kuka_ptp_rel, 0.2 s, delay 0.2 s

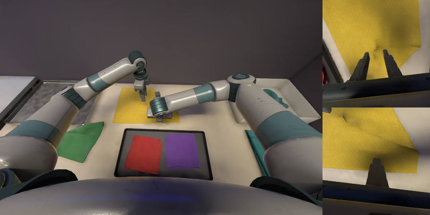R joints 71 13 -103 117 -133 89 -72, 484 20 17, 31 0 -95, -1 -100 0, 0. L joints 59 26 -62 99 64 -106 148, 601 127 87, 0 0 -100, 100 -8 0, 40. Torso joints 749. Base. Camera 127 3 662, 56 2 -83, 3 -100 0

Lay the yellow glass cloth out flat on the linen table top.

R: PTP_REL {A1 -0.21, A2 -0.25, A3 -0.14, A4 0.97, A5 -0.20, A6 0.80, A7 0.99}
